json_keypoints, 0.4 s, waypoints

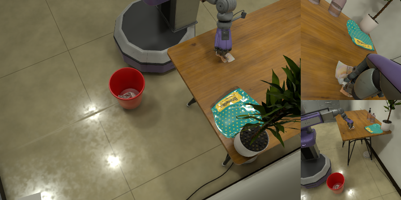R -26 674 766, 0 -1 -100, 41 91 -1, 0, tips 16 40 123, 24 49 119, 6 49 124, -8 29 64, -17 31 56. Camera 586 1191 1907, -16 -36 -92, -90 44 -2
{"arm": {"points": [-26.0, 674.9, 886.2, -30.2, 664.9, 766.3, -21.9, 683.1, 766.1], "thumb": [15.5, 39.7, 123.1], "index": [23.9, 49.3, 119.5], "middle": [6.5, 49.3, 123.9], "ring": [-7.7, 28.5, 64.3], "little": [-17.0, 31.0, 56.5]}}

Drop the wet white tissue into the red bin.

{"arm": {"points": [62.1, 709.5, 885.2, 58.0, 699.5, 765.2, 66.2, 717.7, 765.1], "thumb": [20.6, 75.0, 102.4], "index": [19.0, 34.9, 112.7], "middle": [4.0, 30.4, 112.2], "ring": [-7.8, 28.6, 63.1], "little": [-15.8, 30.7, 57.5]}}
